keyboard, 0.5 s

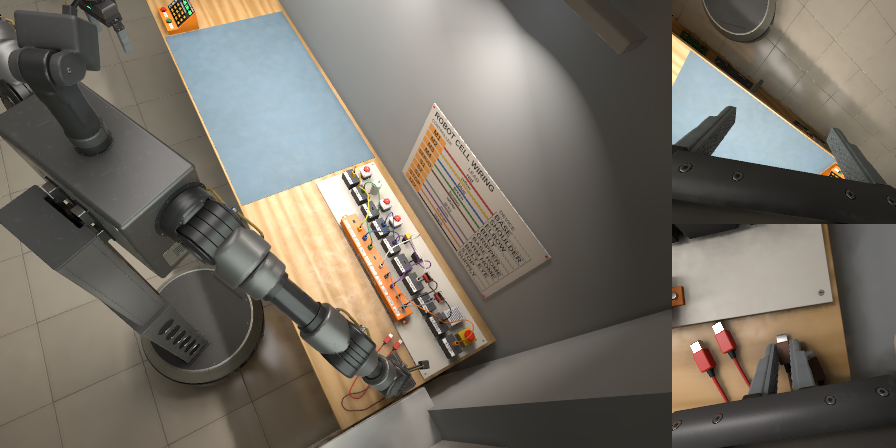R 372 1343 155, 37 90 22, 52 0 -86, 15. L -547 848 982, 0 100 0, -81 0 59, 110. Base. Camera 1360, 10 89 44, 99 -11 0

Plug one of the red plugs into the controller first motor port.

R> a6 r39 w31 q5 x15
